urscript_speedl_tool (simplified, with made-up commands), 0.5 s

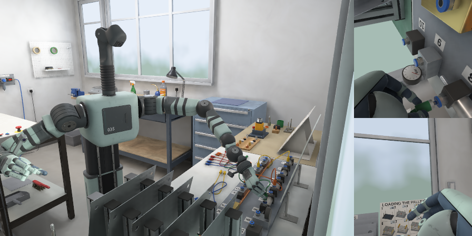R -379 312 620, 91 41 1, 22 -46 -86, 17, tips 13 19 105, 13 60 105, 5 37 62, -8 34 55. L 343 541 866, 74 64 -21, 27 0 96, 2, tips 13 -29 104, 14 -50 105, 6 -38 53, -9 -37 47. Base. Camera 632, 0 25 97, 100 1 0

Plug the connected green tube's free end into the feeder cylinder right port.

right: speedl(in_tool([0.000, 0.000, 0.000, 0.00, 0.00, 0.00]), a=5)
right: rq_move(202)
right: set_thumb([0.000, 0.000, 0.000])
right: set_index([0.000, 0.000, 0.000])
right: set_middle([0.000, 0.000, 0.000])
right: set_ring([0.000, 0.000, 0.000])
left: speedl(in_tool([0.000, 0.000, 0.000, 0.00, 0.00, 0.00]), a=5)
left: rq_move(255)
left: set_thumb([0.000, 0.000, 0.000])
left: set_index([0.000, 0.000, 0.000])
left: set_middle([0.000, 0.000, 0.000])
left: set_ring([0.000, 0.000, 0.000])
set_base([0.000, 0.000, 0.000])
